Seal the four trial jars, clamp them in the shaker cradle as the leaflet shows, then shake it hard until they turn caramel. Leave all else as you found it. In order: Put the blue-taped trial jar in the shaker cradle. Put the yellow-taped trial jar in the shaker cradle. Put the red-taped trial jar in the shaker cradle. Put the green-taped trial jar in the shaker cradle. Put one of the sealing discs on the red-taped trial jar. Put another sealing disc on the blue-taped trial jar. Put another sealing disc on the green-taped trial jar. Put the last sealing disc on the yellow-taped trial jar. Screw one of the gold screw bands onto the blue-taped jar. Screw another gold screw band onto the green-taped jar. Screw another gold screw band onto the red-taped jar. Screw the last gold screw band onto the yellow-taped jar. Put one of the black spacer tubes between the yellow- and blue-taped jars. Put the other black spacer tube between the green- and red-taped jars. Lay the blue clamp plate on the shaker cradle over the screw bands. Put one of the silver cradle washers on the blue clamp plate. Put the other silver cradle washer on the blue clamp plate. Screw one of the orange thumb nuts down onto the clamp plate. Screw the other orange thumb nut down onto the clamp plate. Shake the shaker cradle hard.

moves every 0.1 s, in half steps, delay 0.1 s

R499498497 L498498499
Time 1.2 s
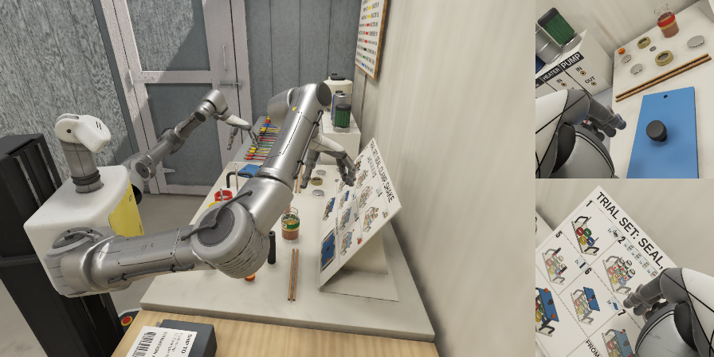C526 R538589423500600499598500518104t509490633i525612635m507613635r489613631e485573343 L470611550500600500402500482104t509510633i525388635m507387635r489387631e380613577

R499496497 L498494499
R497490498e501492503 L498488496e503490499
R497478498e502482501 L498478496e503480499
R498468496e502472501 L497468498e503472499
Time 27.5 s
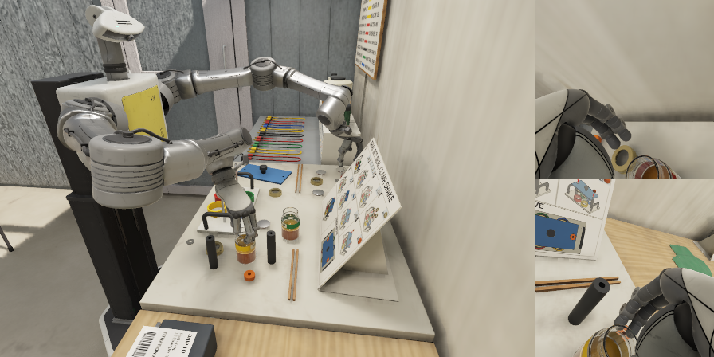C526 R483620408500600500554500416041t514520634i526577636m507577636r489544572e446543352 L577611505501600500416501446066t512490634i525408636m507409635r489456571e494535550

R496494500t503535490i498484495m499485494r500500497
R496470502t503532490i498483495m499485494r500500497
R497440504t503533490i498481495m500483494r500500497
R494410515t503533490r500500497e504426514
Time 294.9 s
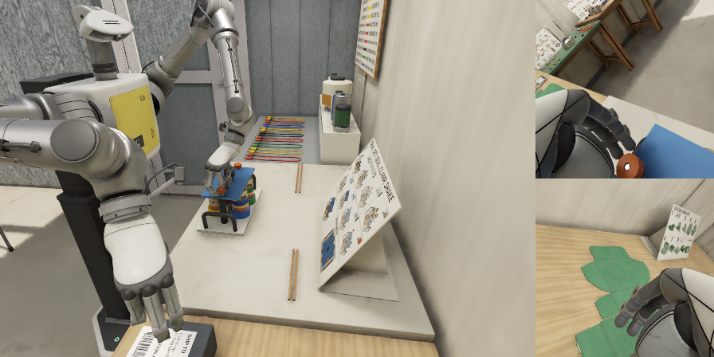C526 R463589322499600500546501411040t514523634i526579635m507578635r489544571e365518335 L461607450500600499550501586036t514476634i526424635m507424635r489455568e458484507

L498498500498392500500r500502503
L497500506500398500500e581568608
L497500510502396502500e579592582
L499498506500392500500e553580523
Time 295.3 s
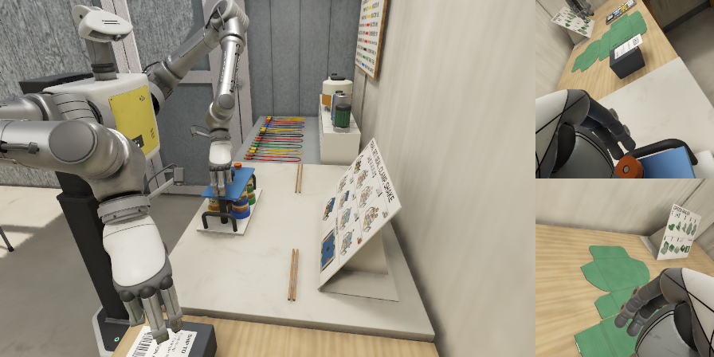C526 R463589322499600500546501411040t514523634i526579635m507578635r489544571e365518335 L460607449501600499477501597034t514475634i526424635m507425635r489457571e468488525

L498496502500390498500
L496496499500390498500e500532421
L496498501500388498500
L496498502500388498500
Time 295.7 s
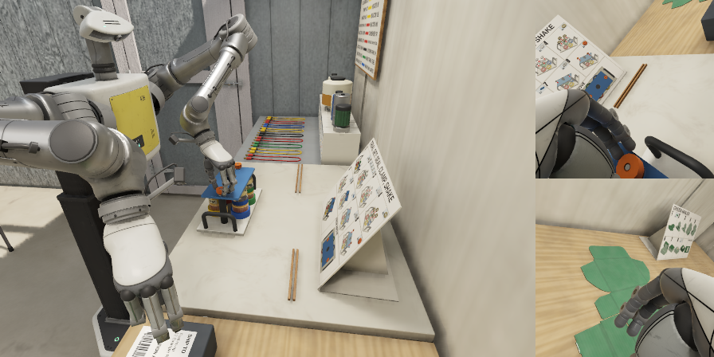C526 R462589322500600500546501411040t514523634i526579635m507578635r489544571e365519335 L461607449500600500415500553034t514474634i526424635m507425635r489457571e474500522

L497500504502388498500
L497500504502388500500e479530416
L497500504502390500500
L497498504504390499500e484534442
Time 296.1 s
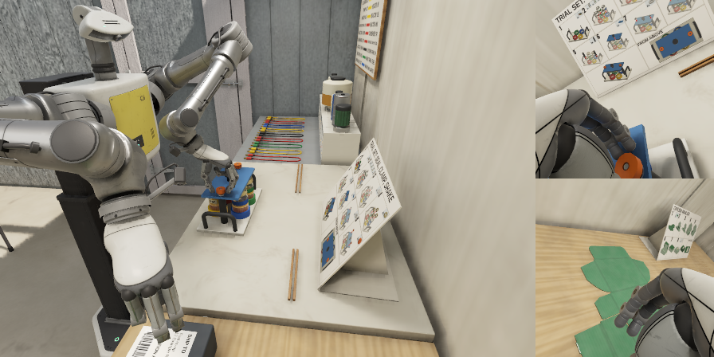C526 R463589322499600500546500411040t514523634i526579635m507578635r489544571e365518335 L461607448500600500403500477034t514474634i526424635m507425635r489457571e471506504

L497498504504390499500e488534451
L497496504502388500500
L497496504500388500500
L497498504502390500500
